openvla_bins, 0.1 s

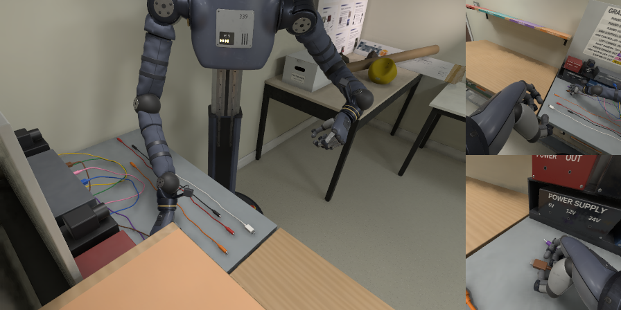R -178 310 886, 38 87 32, -51 49 -71, 15, tips 17 26 107, 17 68 108, 6 43 74, -10 40 66, -22 39 60. L 261 -47 924, -80 45 40, 8 -58 81, 13, tips 17 -27 107, 17 -67 108, 6 -44 74, -10 -40 66, -21 -39 60. Base. Camera 786, 6 -81 -59

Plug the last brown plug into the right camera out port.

128 128 128 128 128 128 39 128 128 128 128 128 128 128 128 128 128 128 128 128 128 128 128 128 128 128 128 128 35 128 128 128 128 128 128 128 128 128 128 128 128 128 128 128 128 128 128
